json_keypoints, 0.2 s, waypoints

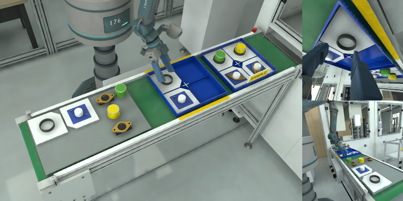R 480 72 57, 49 27 -83, -39 92 7, 63. Camera 1166 -608 1030, -48 40 -78, 60 80 4
{"arm": {"points": [421.8, 39.3, 157.1, 496.4, 33.4, 54.5, 464.2, 110.0, 60.5]}}

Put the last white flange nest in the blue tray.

{"arm": {"points": [418.3, 4.5, 180.3, 492.0, 1.3, 78.1, 461.5, 72.6, 83.3]}}
